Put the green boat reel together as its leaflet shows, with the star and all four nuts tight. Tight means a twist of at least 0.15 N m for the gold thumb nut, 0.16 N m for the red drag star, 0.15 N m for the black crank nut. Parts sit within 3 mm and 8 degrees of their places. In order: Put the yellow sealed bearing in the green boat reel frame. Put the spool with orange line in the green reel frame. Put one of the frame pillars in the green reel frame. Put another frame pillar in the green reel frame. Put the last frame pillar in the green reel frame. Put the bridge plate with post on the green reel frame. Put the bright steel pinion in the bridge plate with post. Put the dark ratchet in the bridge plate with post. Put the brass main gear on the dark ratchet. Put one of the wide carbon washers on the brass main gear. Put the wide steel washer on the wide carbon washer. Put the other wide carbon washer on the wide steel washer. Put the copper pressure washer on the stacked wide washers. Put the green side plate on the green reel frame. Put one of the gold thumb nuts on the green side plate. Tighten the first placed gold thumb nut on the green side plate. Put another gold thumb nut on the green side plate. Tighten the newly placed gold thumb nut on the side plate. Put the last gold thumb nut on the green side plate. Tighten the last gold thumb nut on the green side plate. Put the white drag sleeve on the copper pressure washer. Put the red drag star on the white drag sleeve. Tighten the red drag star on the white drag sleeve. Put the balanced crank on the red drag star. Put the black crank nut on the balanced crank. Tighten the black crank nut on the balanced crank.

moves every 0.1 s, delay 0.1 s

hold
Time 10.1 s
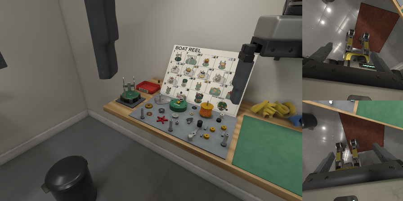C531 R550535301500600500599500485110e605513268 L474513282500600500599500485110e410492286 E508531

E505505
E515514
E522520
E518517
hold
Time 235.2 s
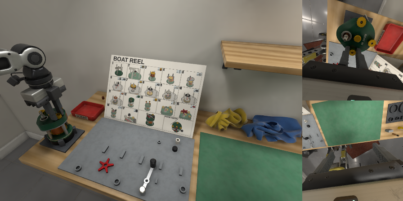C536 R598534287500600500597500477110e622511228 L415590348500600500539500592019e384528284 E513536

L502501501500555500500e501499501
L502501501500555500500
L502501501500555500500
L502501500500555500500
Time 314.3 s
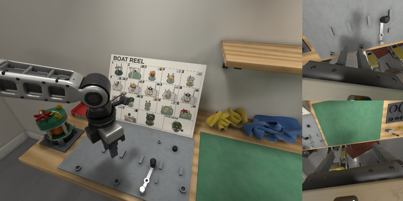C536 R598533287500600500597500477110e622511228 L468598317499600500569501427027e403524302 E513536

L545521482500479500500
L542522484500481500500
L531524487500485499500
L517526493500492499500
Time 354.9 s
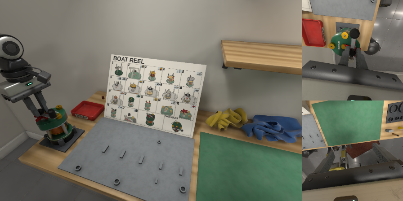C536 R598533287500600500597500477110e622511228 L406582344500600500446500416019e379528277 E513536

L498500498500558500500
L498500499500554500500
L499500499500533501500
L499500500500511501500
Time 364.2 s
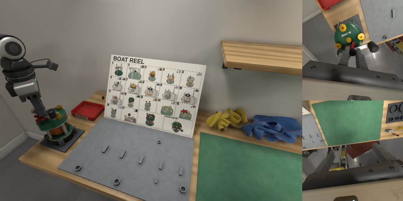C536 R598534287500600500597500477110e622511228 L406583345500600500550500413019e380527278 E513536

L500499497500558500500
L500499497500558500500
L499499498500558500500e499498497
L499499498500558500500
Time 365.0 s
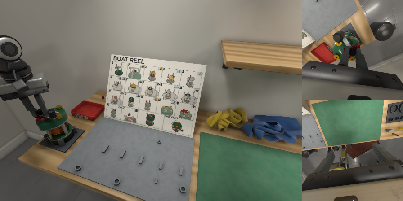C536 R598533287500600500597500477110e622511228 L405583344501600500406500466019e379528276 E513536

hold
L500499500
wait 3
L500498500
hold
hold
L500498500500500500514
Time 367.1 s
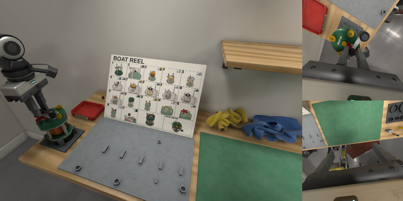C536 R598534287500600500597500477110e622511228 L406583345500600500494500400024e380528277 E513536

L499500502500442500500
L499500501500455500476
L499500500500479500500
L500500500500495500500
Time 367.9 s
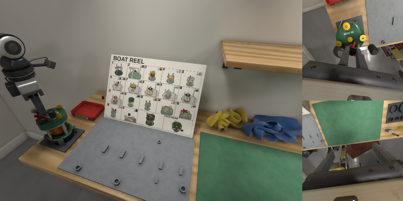C536 R598533287500600500597500477110e622511228 L406583346500600500571500429019e380528278 E513536

hold
L500500500500513500500e500497499
L501500499500536500500
L501500498500552500500
L501500497500557500500
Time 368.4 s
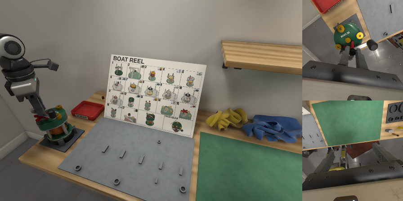C536 R598533287500600500597500477110e622511228 L406583345500600500541500409019e380527278 E513536

L500500497500558500500e499499498
L500500497500558500500
L500500497500558500500
L499500497500558501500
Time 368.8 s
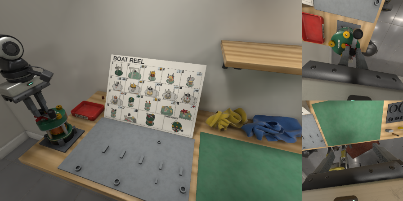C536 R598534287500600500597500477110e622511228 L406583344500600500456501410019e380528277 E513536

L498500498500558501500
L498500498499557500500
L498500499499544500500e500498499
L499500499500522500500
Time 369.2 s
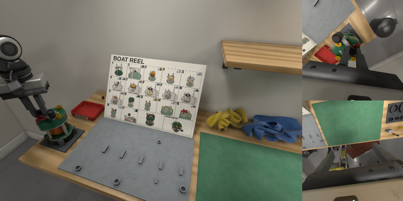C536 R598534287500600500597500477110e622511228 L405583344500600500404500474019e379529276 E513536

hold
hold
L500500499500500500514
L500500499500500500505
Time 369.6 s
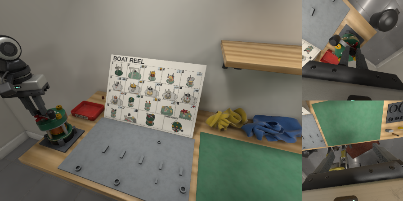C536 R598534287500600500597500477110e622511227 L405583344500600500401500485019e379528276 E513536

hold
hold
L500500501500496500500
L501499501500476500500
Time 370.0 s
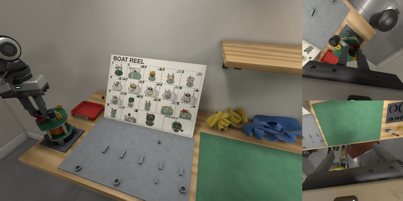C536 R598534287500600500597500477110e622511228 L405583343500600500401500484024e379528276 E513536

L502500501500455500500
L502500501500447500500
L502500502500445500500e502497503
L502500503500444500500
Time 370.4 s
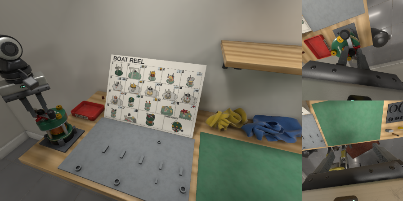C536 R598534287500600500597500477110e622511228 L406583344500600500432500427024e379529276 E513536

L501499503500444500500
L500500502500445500500
L500501502500445500500e502497503
L500500503500444500500
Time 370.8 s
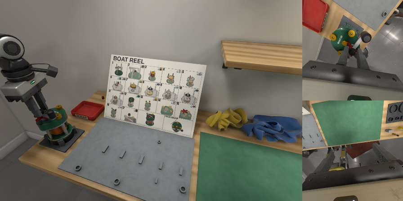C536 R598534287500600500597500477110e622511228 L406583345500600500499500400024e380528277 E513536

L499499502500448500476
L499500501500468500500
L499501500500489500500
hold
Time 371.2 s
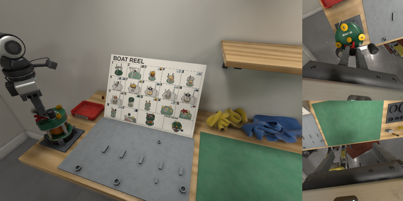C536 R598533287500600500597500477110e622511228 L406582346500600500564500424019e380527278 E513536

L500501500500504500500
L500501499500523500500
L501500498500545500500
L500500498500554500500e499499498
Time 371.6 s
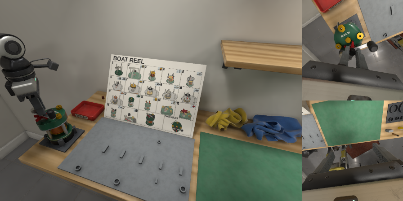C536 R598533287500600500597500477110e622511228 L406582345500600500545500410019e380527278 E513536

L500500497500556500500
L500500498500556500500
L499500498500556500500
L499500498500557500500
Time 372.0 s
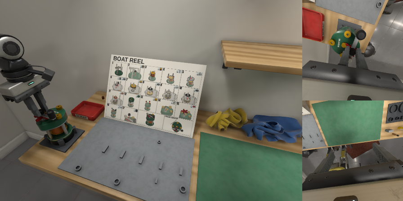C536 R598534287500600500597500477110e622511228 L406583344500600500463500407019e380528277 E513536

L499500498500557500500e499499497
L498500498500557500500
L498500498500552500500
L498500499500532500500
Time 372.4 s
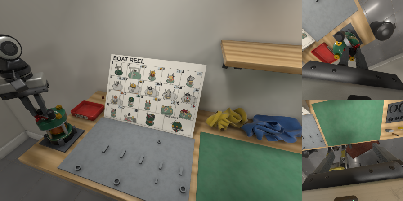C536 R598533287500600500597500477110e622511228 L405582344500600500406500466019e379528276 E513536

L499500500500512500500
hold
L500500500
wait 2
L500501500
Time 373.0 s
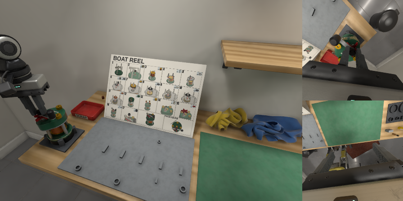C536 R598533287500600500597500477110e622511228 L405582344500600500401500484019e379528276 E513536

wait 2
L500501500500500500514
L500501500500500500505
L500500500
hold
L500499500500490500500
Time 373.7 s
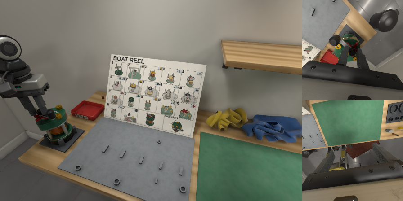C536 R598533287500600500597500477110e622511228 L405583343500600500401500484024e379528276 E513536

L501500501500471500500
L502501501500459500500
L502500501500455501500e501497501
L502500501500454501500
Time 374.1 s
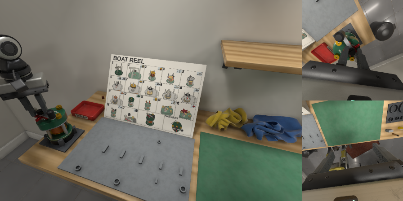C536 R598533287500600500597500477110e622511228 L405583344501600500414500449024e379529276 E513536

L502500502500454500500
L501500502500465500476
L500500501500483500500
hold
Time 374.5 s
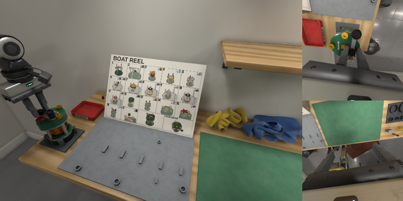C536 R598534287500600500597500477110e622511228 L406583344500600500461500408019e380528277 E513536

hold
L500500500500505500500
L500500500500514500500
L499500499500521500500
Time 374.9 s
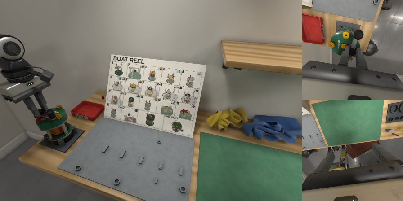C536 R598534287500600500597500477110e622511228 L406583344500600500464500407019e380528277 E513536

L499500499500522500500e499498497
L500500499500522500500
L500500499500523500500
L499500499500523500500
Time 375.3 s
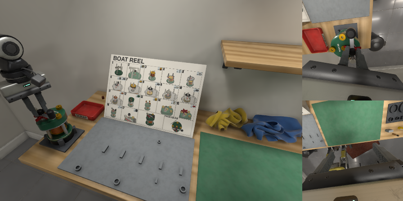C536 R598533287500600500597500477110e622511228 L406583344500600500435500424019e379528277 E513536

L499500500500522500500
L499500499500522500500
L499500499500522500500
L499500499500522500500
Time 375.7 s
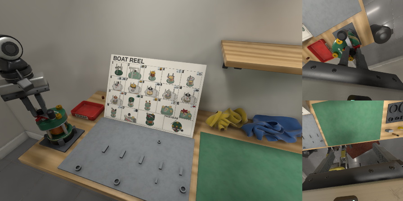C536 R598533287500600500597500477110e622511228 L405583344500600500414500450019e379528276 E513536

L499500500500522500500
L499499500500518500500
L500499500500509500500
hold
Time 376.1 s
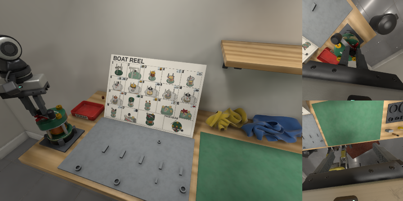C536 R598533287500600500597500477110e622511228 L405583344500600500403500478019e379529276 E513536

hold
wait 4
L501499500500500500515
L501499500500500500505
L500499500
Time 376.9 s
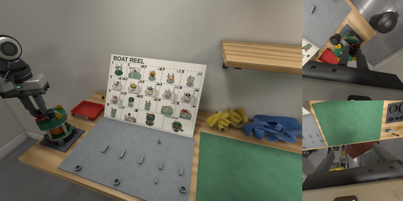C536 R598533287500600500597500477110e622511228 L405583344500600500402500479034e379529276 E513536

hold
L500500500500488500500
L501500500500466500500e501496501
L502501501500451500500
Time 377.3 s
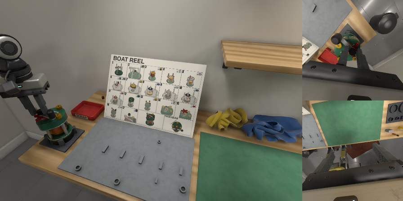C536 R598533287500600500597500477110e622511228 L405582344500600500404500472024e379529276 E513536

L503500502500446500500
L502500502500445500500
L501500502500445500500
L500501502500458500476
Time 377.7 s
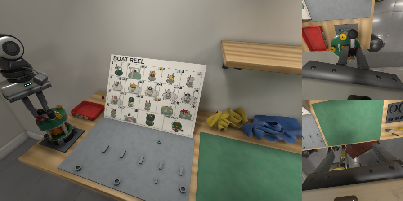C536 R598534287500600500597500477110e622511228 L406582344500600500443500418024e380528277 E513536

L500500501500480500500
hold
hold
L500500500500505500500
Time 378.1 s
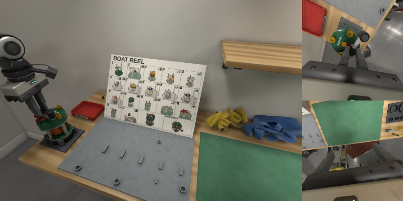C536 R598534287500600500597500477110e622511228 L406583345500600500489500401019e380528277 E513536

L500500499500514500500e500497499
L500500499500521500500
L500500499500523500500
L500500499500523500500
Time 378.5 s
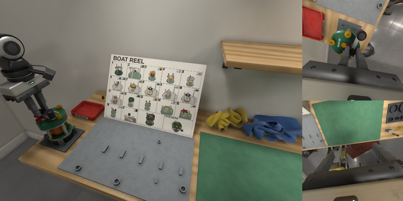C536 R598533287500600500597500477110e622511228 L406582345500600500476500403019e380527277 E513536

L500500499500522500500
L499500499500522500500
L499500499500522500500
L500500499500522500500
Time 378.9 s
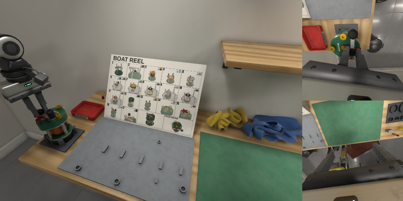C536 R598533287500600500597500477110e622511228 L406582344500600500442500419019e379528277 E513536

L500500499500523500500
L499500500500523500500
L499500500500522500500
L499500500500517500500
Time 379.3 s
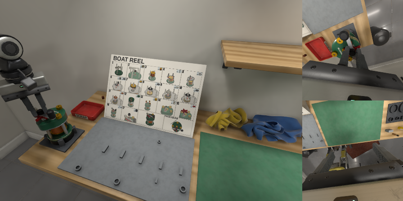C536 R598533287500600500597500477110e622511228 L406582344500600500418500443019e379528277 E513536

L500500500500508500500
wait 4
L500501501
hold
hold
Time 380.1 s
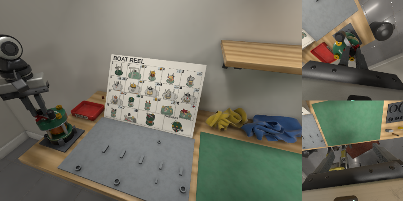C535 R598533287500600500597500477110e622511228 L405582344500600500410500456019e379529277 E513536

hold
L500501501500501500514
L500500501500501500505
hold
hold
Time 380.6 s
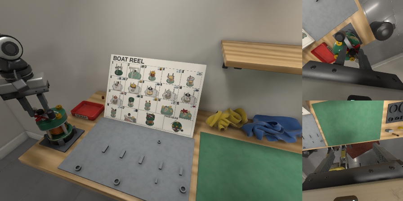C536 R598533287500600500597500477110e622511228 L405583344500600500410500456023e379529276 E513536

L500500500500490500500e500497499
L501500501500472500500
L502500501500460500500
L502500501500457500500
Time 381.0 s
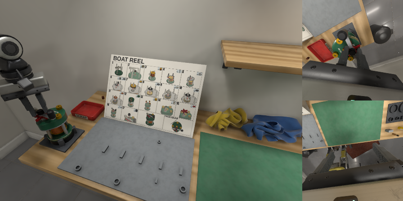C536 R598533287500600500597500477110e622511228 L406582344500600500420500439024e379528277 E513536

L501500502500457500500
L500500502500456500500e501497501
L500500501500466500476
L501499501500484500500
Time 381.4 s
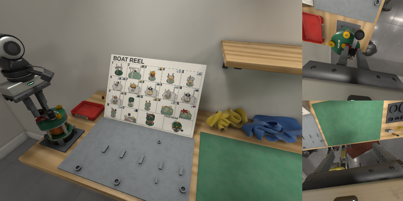C536 R598533287500600500597500477110e622511228 L406583344500600500466500406024e380528277 E513536

L500500500
L500500500
L500500500501505500500
L500500499501514500500
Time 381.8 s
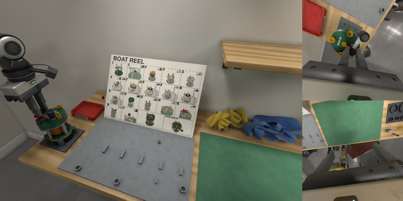C536 R598534287500600500597500477110e622511228 L406583345500600500489500401019e380527278 E513536

L500500499500521500500
L500500499500523500500
L500500499500523500500
L500500499500522500500
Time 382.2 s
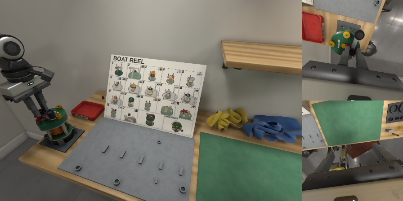C536 R598534287500600500597500477110e622511228 L406583344500600500463500407019e380528277 E513536

L500500499500522500500
L499500500500522500500
L499500500500522500500
L499500500500523500500
